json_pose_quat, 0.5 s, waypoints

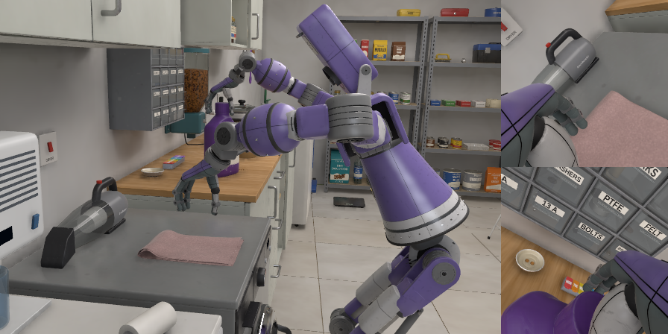R 606 -398 303, 1 0 -100, 99 -17 1, 86, tips 16 -4 124, 21 96 125, 3 96 126, -12 97 122. L 492 335 130, 0 0 -100, -94 34 0, 71, tips 15 -4 124, 21 -90 125, 4 -90 125, -12 -91 122. Camera 176 1543 502, 15 -97 -21, -99 -16 2
{"right": {"position": [0.606, -0.398, 0.303], "rotation": [0.003, 0.765, 0.644, 0.007], "gripper": 0.086, "thumb": [0.016, -0.004, 0.124], "index": [0.021, 0.096, 0.125], "middle": [0.003, 0.096, 0.126], "ring": [-0.012, 0.097, 0.122]}, "left": {"position": [0.492, 0.335, 0.130], "rotation": [0.002, -0.574, 0.819, 0.000], "gripper": 0.071, "thumb": [0.015, -0.004, 0.124], "index": [0.021, -0.090, 0.125], "middle": [0.004, -0.090, 0.125], "ring": [-0.012, -0.091, 0.122]}}

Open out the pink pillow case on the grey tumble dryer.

{"right": {"position": [0.595, -0.397, 0.336], "rotation": [-0.003, 0.766, 0.643, -0.001], "gripper": 0.084, "thumb": [0.015, -0.003, 0.125], "index": [0.021, 0.096, 0.126]}, "left": {"middle": [0.004, -0.089, 0.125]}}
